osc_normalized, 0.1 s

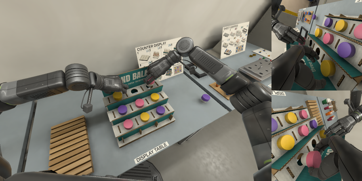R 507 -51 1072, 33 33 -88, -70 71 0, 43, tips 15 18 124, 24 76 126, 6 76 125, -10 43 56, -22 42 51. L 415 128 1062, 46 10 -88, -21 98 0, 56, tips 15 -11 124, 24 -83 125, 6 -83 125, -10 -41 66, -21 -40 60. Base. Head 4 49. Camera 71 6 1473, 66 4 -75, 7 -100 0

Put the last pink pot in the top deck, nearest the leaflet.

[0.008, -0.002, -0.045, 0.000, 0.000, 0.000, 0.42, 0.000, 0.000, 0.000, 0.000, 0.000, 0.000, 0.000, 0.000, 0.000, 0.000, 0.000, 0.000, 0.000, 0.000, 0.000, 0.000, 0.000, 0.000, 0.000, 0.000, 0.000, -0.18, 0.000, 0.000, 0.000, 0.000, 0.000, 0.000, 0.000, 0.000, 0.000, 0.000, 0.000, 0.000, 0.000, 0.000, 0.000, 0.000, 0.000, 0.000, 0.000, 0.000]
